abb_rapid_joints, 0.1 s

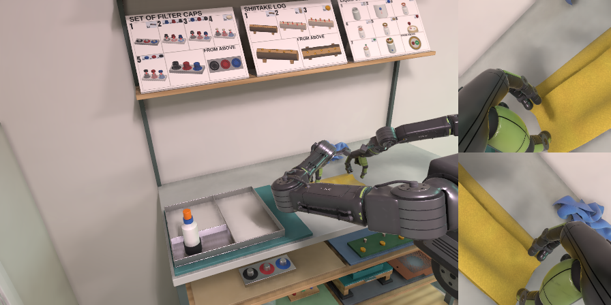R joints 92 31 -105 87 -120 52 -121, 600 -101 54, 0 0 -100, 98 21 0, 47, tips 15 17 124, 24 78 125, 6 79 125, -10 40 66, -22 39 59. L joints 73 31 -78 88 45 -71 56, 601 110 54, 1 0 -100, -100 8 -1, 38, tips 16 -23 124, 24 -75 125, 6 -76 125, -10 -40 65, -21 -40 58. Torso joints 407. Base. Camera -330 694 699, 88 -23 -41, -28 -95 -9
T_ROB_R: MoveAbsJ [92.1,30.5,-105.1,87.3,-119.8,52.1,-121.2], vmax, fine, tool0;
T_ROB_R: g_MoveTo 46.6;
T_ROB_R: Set_thumb [15.0,16.5,124.3];
T_ROB_R: Set_index [23.6,77.6,125.5];
T_ROB_R: Set_middle [6.3,78.6,125.1];
T_ROB_R: Set_ring [-9.9,40.3,66.3];
T_ROB_R: Set_little [-21.5,39.1,59.3];
T_ROB_L: MoveAbsJ [73.3,30.6,-77.5,88.4,44.9,-70.6,56.0], vmax, fine, tool0;
T_ROB_L: g_MoveTo 38.1;
T_ROB_L: Set_thumb [15.6,-22.7,123.9];
T_ROB_L: Set_index [23.5,-75.5,125.0];
T_ROB_L: Set_middle [6.4,-76.1,124.8];
T_ROB_L: Set_ring [-9.5,-40.2,64.5];
T_ROB_L: Set_little [-21.4,-39.6,58.4];
Set_torso [407.1];
Set_base [0.0,0.0,0.0];

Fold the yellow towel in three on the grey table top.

T_ROB_R: MoveAbsJ [91.4,31.8,-105.6,90.5,-122.2,52.4,-118.6], vmax, fine, tool0;
T_ROB_R: g_MoveTo 40.7;
T_ROB_R: Set_thumb [15.0,19.5,124.7];
T_ROB_R: Set_index [23.6,76.1,125.5];
T_ROB_R: Set_middle [6.0,77.8,125.1];
T_ROB_R: Set_ring [-9.9,40.3,65.3];
T_ROB_R: Set_little [-21.2,38.9,59.2];
T_ROB_L: MoveAbsJ [73.1,31.6,-79.2,91.1,44.3,-70.6,58.4], vmax, fine, tool0;
T_ROB_L: g_MoveTo 43.4;
T_ROB_L: Set_thumb [14.8,-17.0,124.6];
T_ROB_L: Set_index [23.5,-76.1,125.5];
T_ROB_L: Set_middle [6.4,-76.8,125.7];
T_ROB_L: Set_ring [-9.8,-40.2,66.0];
T_ROB_L: Set_little [-21.2,-39.3,58.2];
Set_base [-0.2,-0.1,0.0];
